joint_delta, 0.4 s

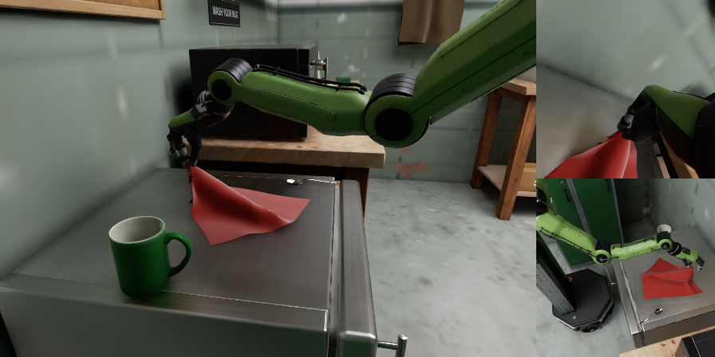R joints 40 21 61 -58 16, 700 -400 104, 13 -14 -98, 90 -40 17, 12, tips 8 39 124, 21 45 124, 4 87 125, -12 87 121. Torso joints 775. Camera 389 282 354, 18 -91 -37, -98 -19 -2

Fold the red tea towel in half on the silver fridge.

R500500500500500488t508511497i499496498m500500500r500500500
